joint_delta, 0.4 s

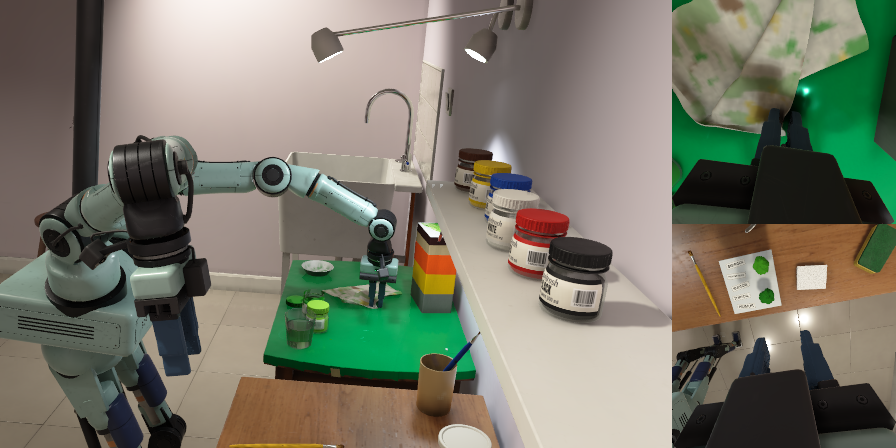R joints 19 44 -93 50 -116 -97 101, 303 -636 285, 18 0 -98, 0 -100 0, 39. L joints 5 71 2 40 -32 64 92, 577 251 -15, 1 14 -99, 99 -10 0, 13. Torso joints 333. Camera 490 -1308 668, -2 96 -29, 100 4 6

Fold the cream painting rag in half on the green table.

R500500500499500499501500 L501476496550497475514488
